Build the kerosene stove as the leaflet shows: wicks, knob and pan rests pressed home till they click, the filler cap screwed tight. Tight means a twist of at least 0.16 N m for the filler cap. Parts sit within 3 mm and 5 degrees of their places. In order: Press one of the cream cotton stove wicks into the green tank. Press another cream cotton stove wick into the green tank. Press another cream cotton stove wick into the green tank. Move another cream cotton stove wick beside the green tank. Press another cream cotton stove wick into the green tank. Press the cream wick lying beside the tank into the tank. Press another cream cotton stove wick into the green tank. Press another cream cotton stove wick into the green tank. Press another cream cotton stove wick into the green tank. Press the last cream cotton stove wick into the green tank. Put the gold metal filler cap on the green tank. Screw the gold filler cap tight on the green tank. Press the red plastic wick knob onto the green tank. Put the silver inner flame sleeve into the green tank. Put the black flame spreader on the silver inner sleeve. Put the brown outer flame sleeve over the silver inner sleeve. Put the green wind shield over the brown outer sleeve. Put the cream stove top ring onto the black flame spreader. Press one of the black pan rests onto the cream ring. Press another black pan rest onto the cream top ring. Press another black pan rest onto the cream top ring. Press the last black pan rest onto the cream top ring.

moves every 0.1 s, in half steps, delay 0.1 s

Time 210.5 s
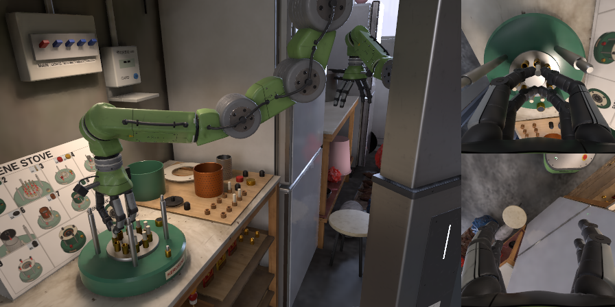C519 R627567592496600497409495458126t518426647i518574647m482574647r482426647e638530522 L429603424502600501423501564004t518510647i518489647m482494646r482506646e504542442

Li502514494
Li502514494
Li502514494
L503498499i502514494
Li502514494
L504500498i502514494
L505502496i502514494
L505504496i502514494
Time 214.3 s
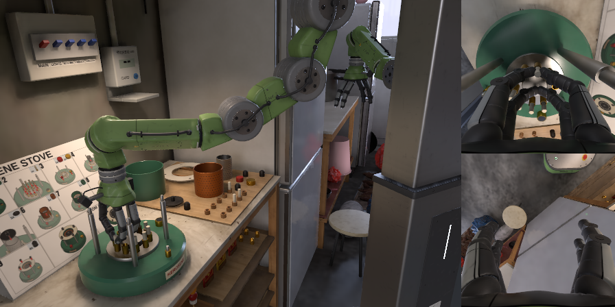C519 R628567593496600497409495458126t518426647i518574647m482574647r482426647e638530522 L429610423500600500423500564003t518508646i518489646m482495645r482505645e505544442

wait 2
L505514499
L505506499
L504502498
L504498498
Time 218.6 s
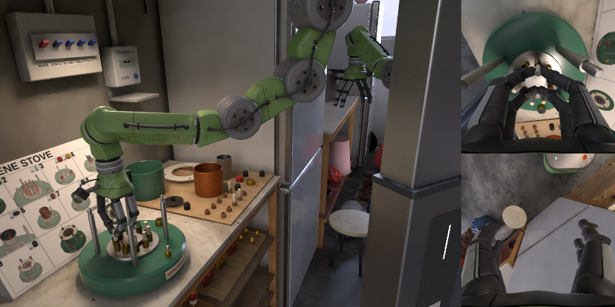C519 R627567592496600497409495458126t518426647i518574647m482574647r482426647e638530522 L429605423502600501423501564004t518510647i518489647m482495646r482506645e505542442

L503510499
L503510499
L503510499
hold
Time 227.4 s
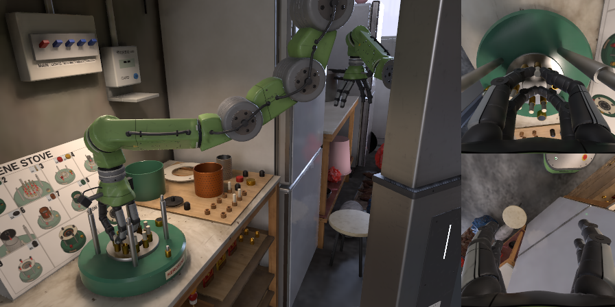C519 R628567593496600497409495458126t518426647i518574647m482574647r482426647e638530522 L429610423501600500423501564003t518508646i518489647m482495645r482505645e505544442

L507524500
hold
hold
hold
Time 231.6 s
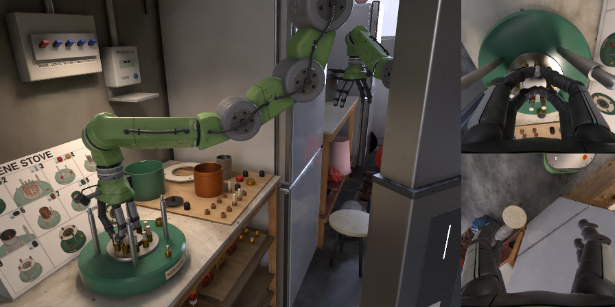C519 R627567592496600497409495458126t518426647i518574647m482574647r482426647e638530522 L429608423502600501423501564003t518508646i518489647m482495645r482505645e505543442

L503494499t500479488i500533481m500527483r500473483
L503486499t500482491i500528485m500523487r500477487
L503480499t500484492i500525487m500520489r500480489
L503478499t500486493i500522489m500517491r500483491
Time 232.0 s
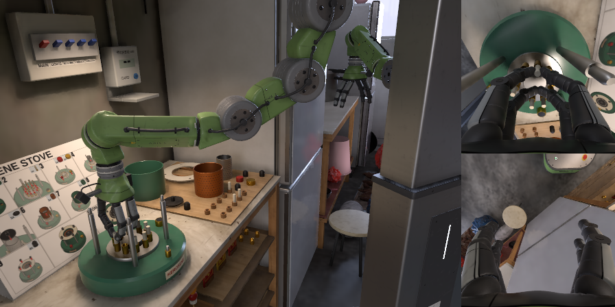C519 R627567592496600497409495458126t518426647i518574647m482574647r482426647e638530522 L429606423502600501423501564003t518509646i518489647m482495645r482505645e505543442

L503478499t500487494i500520490m500515492r500485492
L503480499t500488494i500519491m500514493r500486493
L503484499t500489495i500518492m500513494r500487494
L503488499i500517492
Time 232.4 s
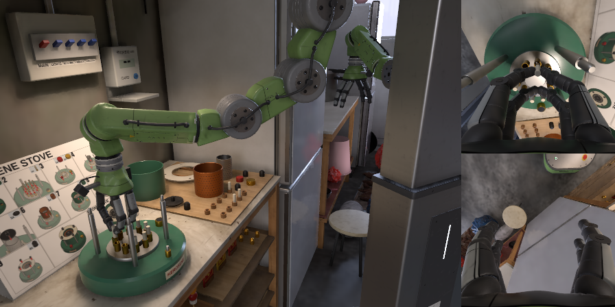C519 R627567592496600497409495458126t518426647i518574647m482574647r482426647e638530522 L429602423502600501423501564004t518509646i518489647m482495645r482506645e505542442

Lt500489495i500516493m500512494r500488494
hold
hold
L501504498t500490496m500511495r500489495
L501508498
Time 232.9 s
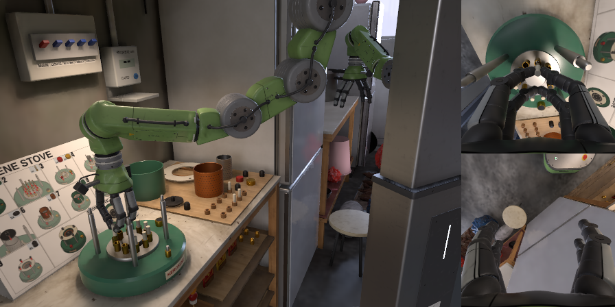C519 R627567592496600497409495458126t518426647i518574647m482574647r482426647e638530522 L429602423502600501423501564004t518509646i518489647m482495646r482506645e505542442

L503510499i500515494
L503512499
L503512499
L503508499
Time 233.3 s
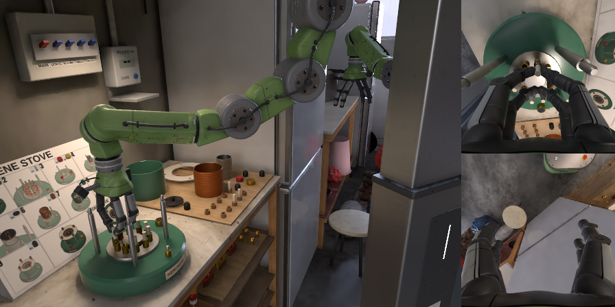C519 R627567592496600497409495458126t518426647i518574647m482574647r482426647e638530522 L429604423502600501423501564005t518509647i518489647m482495646r482506645e504542442

L503508499
L503510499
L504512498
L503510499
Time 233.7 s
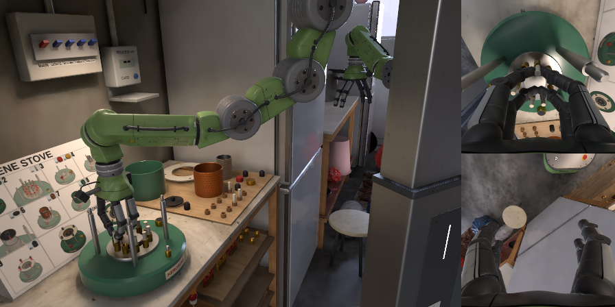C519 R627567592496600497409495458126t518426647i518574647m482574647r482426647e638530522 L429607423502600501423501564005t518509647i518489647m482495646r482506645e505543442

hold
L503500499
hold
hold
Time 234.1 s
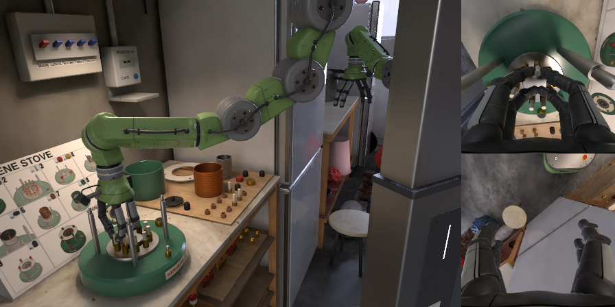C519 R627567592496600497409495458126t518426647i518574647m482574647r482426647e638530522 L429608423502600501423501564005t518509647i518489647m482495646r482506645e505543442

hold
L501500498t500484491i500524488m500519489r500481489
Lt500476486i500534479m500529481r500471481
L503502499t500475486i500535478m500530480r500470480
L503502499m500530480
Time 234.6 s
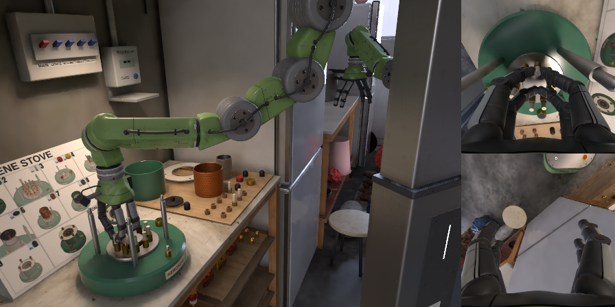C519 R627567592496600497409495458126t518426647i518574647m482574647r482426647e638530522 L429608423502600501423501564003t518508646i518489647m482495645r482505645e504543442

L503502499
L503502499
L503504499
L503506499
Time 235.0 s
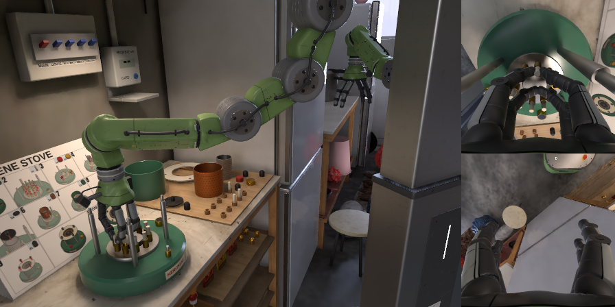C519 R627567592496600497409495458126t518426647i518574647m482574647r482426647e638530522 L429609423502600501423501564003t518508646i518489647m482495645r482505645e505543442

L503510499
L503514499
L503516499
L504520500
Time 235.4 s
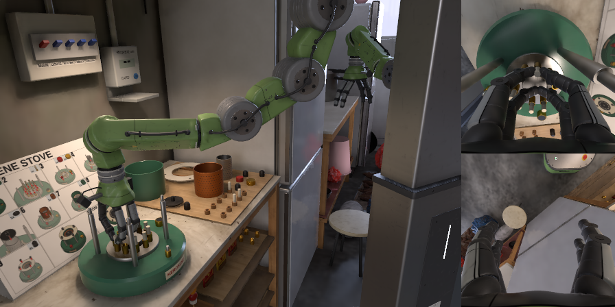C519 R628567593496600497409495458126t518426647i518574647m482574647r482426647e638530522 L429610423501600500423501564003t518508646i518489646m482495645r482505645e504544442

hold
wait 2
L503514499
L503510499
L503506499
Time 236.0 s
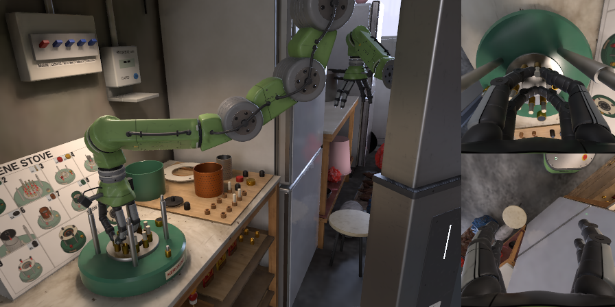C519 R628567593496600497409495458126t518426647i518574647m482574647r482426647e638531522 L429610423501600500423501564003t518508646i518489646m482495645r482505645e505544442

L503502499
L503500499
hold
L503498499
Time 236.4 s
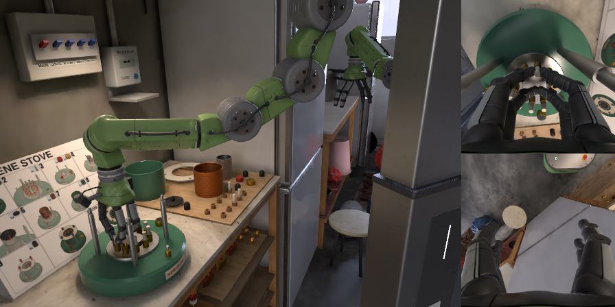C519 R627567592496600497409495458126t518426647i518574647m482574647r482426647e638530522 L429609423502600501423501564003t518508646i518489646m482495645r482505645e505544442

hold
L501498498
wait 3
L503496499
hold
L503494499
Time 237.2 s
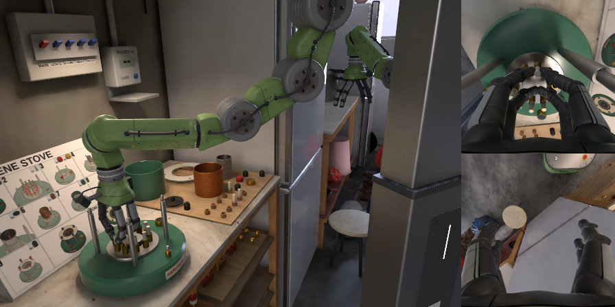C519 R627567592496600497409495458126t518426647i518574647m482574647r482426647e638530522 L429609423502600501423501564003t518508646i518489646m482495645r482505645e505543442

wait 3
L503496499
L503498499
hold
hold
Lt500487494i500519492m500516492r500484492
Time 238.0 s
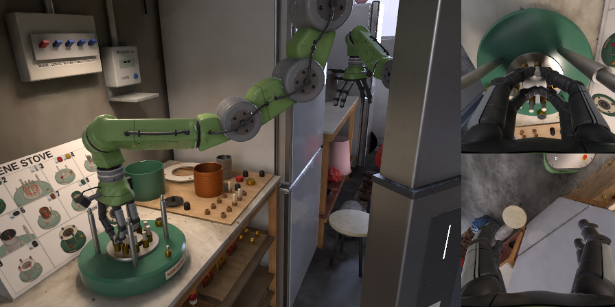C519 R627567592496600497409495458126t518426647i518574647m482574647r482426647e638530522 L429609423502600501423501564003t518508646i518489647m482495645r482505645e505543442

Lt500499500i500501500m500501500r500499500
Lt500501500i500499500m500499500r500501500
Lt500501499i500499499m500499499r500501499
Lt500502499i500499499m500499499r500501499
Lt500502500i500498500m500498500r500502500
Lt500505500i500495500m500493501r500506501
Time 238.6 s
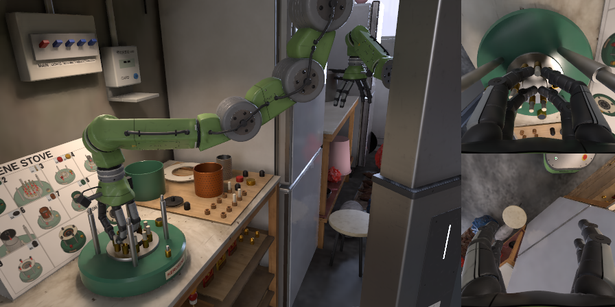C519 R627567592496600497409495458126t518426647i518574647m482574647r482426647e638530522 L429609423502600501423501564010t518512646i518486647m482492645r482508645e505543442

Li500497500m500493501r500507501
Li500499500m500494501
hold
Lr500502500
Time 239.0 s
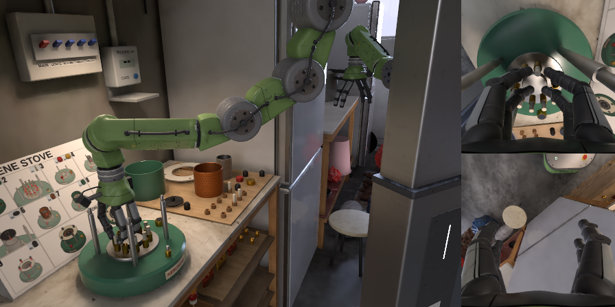C519 R627567592496600497409495458126t518426647i518574647m482574647r482426647e638530522 L429609423502600501423501564016t518516646i518484647m482485646r482515646e505544442

Lm500499500
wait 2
L503478499
L503458499
L503436499
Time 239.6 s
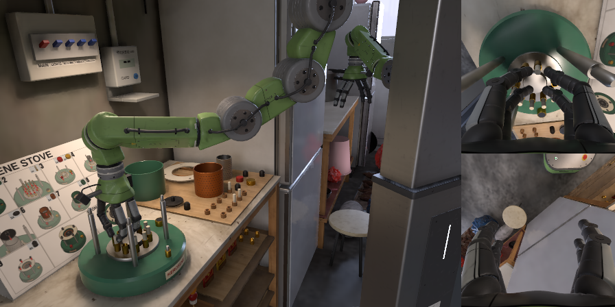C519 R627567592496600497409495458126t518426647i518574647m482574647r482426647e638530522 L429606423502600501423501564016t518516646i518484647m482484646r482516646e505543442

L505424503500502500500
L516422521500506500500
L531436543501512498500
L545456563501518498500
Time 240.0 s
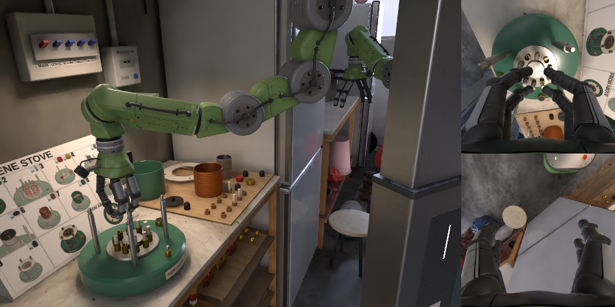C519 R627567592496600497409495458126t518426647i518574647m482574647r482426647e638530522 L432590428501600501426500567016t518516646i518484647m482484646r482516646e508540444

L556476576501522498500
L559496582501526498500
L559508582501528498500
L560514580501530498500
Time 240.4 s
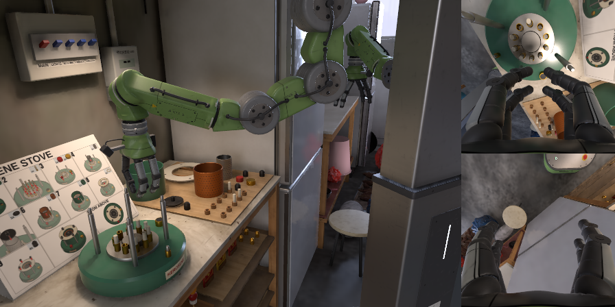C519 R627567593496600497409495458126t518426647i518574647m482574647r482426647e638530522 L444588445501600501439500579016t518516646i518484647m482484646r482516646e520543451

L561518579501532498500
L563520580501534498500
L563520582501534498500
L562520581501532498500
